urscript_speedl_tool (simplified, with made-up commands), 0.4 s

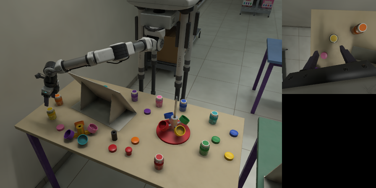R -545 752 975, -30 95 5, 15 -1 99, 70. Base. Camera 926, -1 59 81, 100 2 0

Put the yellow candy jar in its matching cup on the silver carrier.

speedl(in_tool([0.042, 0.051, 0.143, 0.00, 0.00, 0.00]), a=5)
rq_move(94)
set_base([0.000, 0.000, 0.000])
